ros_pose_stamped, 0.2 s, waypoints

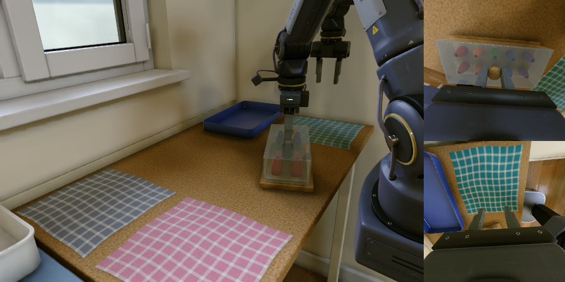R 442 -330 191, 0 0 -100, -99 -14 0, 45. L 405 -24 102, 0 0 -100, 47 -88 0, 27. Base. Camera 24 669 397, 64 -67 -37, -73 -68 -4
right_pose: {position: {x: 0.4420, y: -0.3303, z: 0.1911}, orientation: {x: 0.756, y: -0.655, z: 0.001, w: 0.002}}
right_gripper: {position: 0.0446}
left_pose: {position: {x: 0.4051, y: -0.0244, z: 0.1018}, orientation: {x: 0.971, y: 0.241, z: 0.001, w: 0.000}}
left_gripper: {position: 0.0271}
base: {forward: 0.0000, left: 0.0000, turn_left: 0.000}

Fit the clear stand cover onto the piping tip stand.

right_pose: {position: {x: 0.4422, y: -0.3300, z: 0.1910}, orientation: {x: 0.756, y: -0.655, z: 0.001, w: 0.002}}
left_pose: {position: {x: 0.4046, y: -0.0242, z: 0.1021}, orientation: {x: 0.971, y: 0.241, z: 0.000, w: -0.001}}
left_gripper: {position: 0.0182}
